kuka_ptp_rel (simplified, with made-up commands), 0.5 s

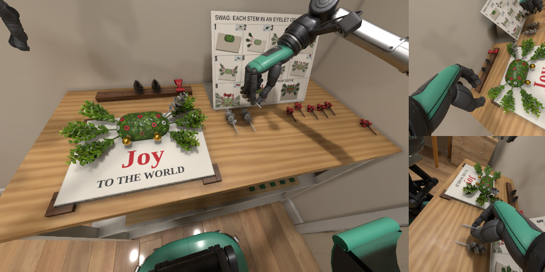R joints 113 68 -87 93 132 -88 -49, 479 -254 921, -27 4 -96, 13 99 0, 0, tips 15 37 124, 17 52 126, 7 44 67, -10 41 60, -22 40 55. L joints 126 72 -77 108 106 -75 1, 519 233 1050, 7 -5 -100, -76 64 -8, 30, tips 15 -25 125, 24 -70 125, 7 -70 125, -10 -41 66, -22 -39 60. Torso joints 130. Base. Head -14 36. Camera 205 -21 1154, 59 -20 -79, -23 -97 7

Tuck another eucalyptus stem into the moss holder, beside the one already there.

R: PTP_REL {A1 -1.44, A2 -5.18, A3 2.04, A4 9.70, A5 -4.77, A6 14.31, A7 15.56}
L: PTP_REL {A1 0.62, A2 0.06, A3 -0.60, A4 0.18, A5 0.12, A6 0.12, A7 0.11}
L: GRIP(30.0)
